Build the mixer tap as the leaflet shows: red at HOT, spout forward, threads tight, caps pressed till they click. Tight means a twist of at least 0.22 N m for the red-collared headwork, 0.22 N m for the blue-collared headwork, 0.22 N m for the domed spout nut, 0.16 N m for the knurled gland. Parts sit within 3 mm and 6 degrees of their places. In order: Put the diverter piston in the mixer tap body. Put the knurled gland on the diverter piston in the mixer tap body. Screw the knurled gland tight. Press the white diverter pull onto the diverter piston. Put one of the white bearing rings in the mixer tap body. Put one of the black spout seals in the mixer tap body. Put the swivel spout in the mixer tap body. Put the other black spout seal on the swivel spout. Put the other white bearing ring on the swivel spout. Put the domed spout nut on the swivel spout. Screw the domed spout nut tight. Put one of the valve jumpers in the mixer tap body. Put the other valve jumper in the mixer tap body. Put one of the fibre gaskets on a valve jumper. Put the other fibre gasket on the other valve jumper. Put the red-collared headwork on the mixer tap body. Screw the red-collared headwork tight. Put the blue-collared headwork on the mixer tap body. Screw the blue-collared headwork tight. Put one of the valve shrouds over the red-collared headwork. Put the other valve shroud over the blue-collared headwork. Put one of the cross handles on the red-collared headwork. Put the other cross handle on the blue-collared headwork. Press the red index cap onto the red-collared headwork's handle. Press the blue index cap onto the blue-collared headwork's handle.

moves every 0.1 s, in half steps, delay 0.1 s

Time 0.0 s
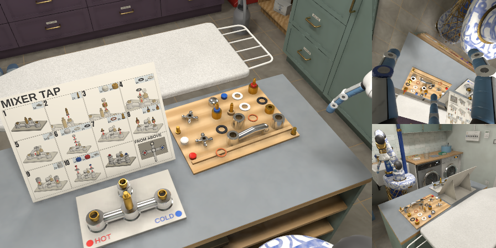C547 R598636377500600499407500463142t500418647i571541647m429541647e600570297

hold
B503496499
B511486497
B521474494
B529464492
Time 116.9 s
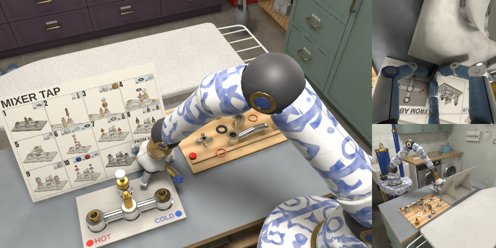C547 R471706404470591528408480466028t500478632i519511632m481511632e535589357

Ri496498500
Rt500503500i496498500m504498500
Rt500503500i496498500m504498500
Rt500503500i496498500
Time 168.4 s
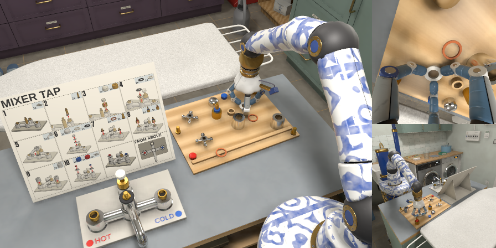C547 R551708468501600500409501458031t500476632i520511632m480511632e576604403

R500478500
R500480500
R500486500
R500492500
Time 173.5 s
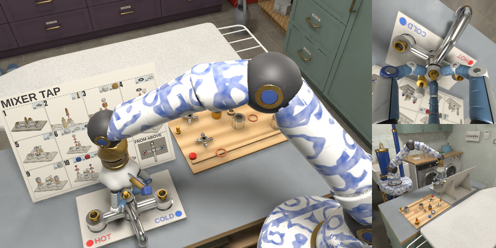C547 R462687369501600501406501467031t500476633i520511632m480511633e535590359

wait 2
Rt500505497i494495497m506495497
Rt500502499i498498499m502498499
Rt500499500i501500500m499500500
Rt500499500i501501500m499501500
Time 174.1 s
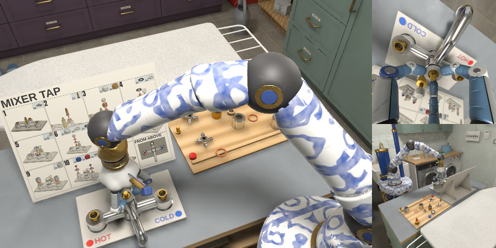C547 R462687369500600501406501467031t500475632i520511633m480511632e535590359

Rt500498500i502502500m498502500
Rt500497500i503502500m497502500
Rt500495500i504503500m496502500
Rt500497500
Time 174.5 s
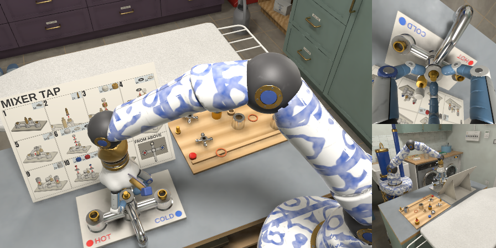C547 R462688369501600501406501467037t500473632i522512632m478513632e535590359

Rt500499500m498501500
Ri501501500m499501500
R500496500
R500490500
R500482500
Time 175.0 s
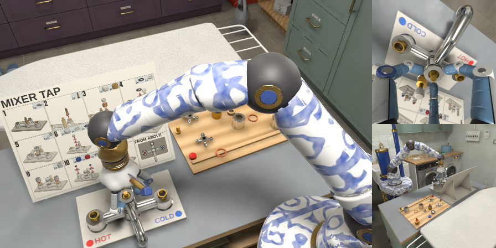C547 R462688369501600501406501467042t500471632i525514632m475514632e535590359

R500474500
R502472499
R500482500
hold
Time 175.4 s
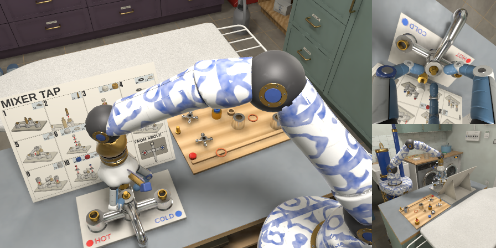C547 R462683369500600501406501467042t500471632i525514632m475514632e536589359

hold
hold
R511488509500502500500t500498500i502501500m498502500
R524476522
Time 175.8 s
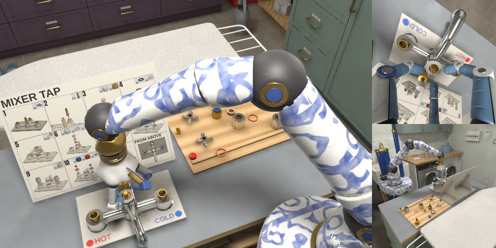C547 R462682369500600501406501467042t500471632i525514632m475514632e536589358

R541472542500504500500i502501500m498501500
R552478558500506500500
R562482571500508500500
R565486579499508498500
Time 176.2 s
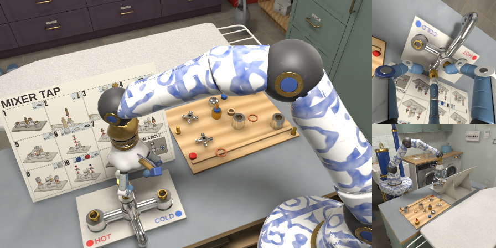C547 R470678377500600501405500470047t500469632i527516633m473516633e543584360

R566492583499508498500
R562496586499508498500
R562498586502508499500
R562500588502508499500
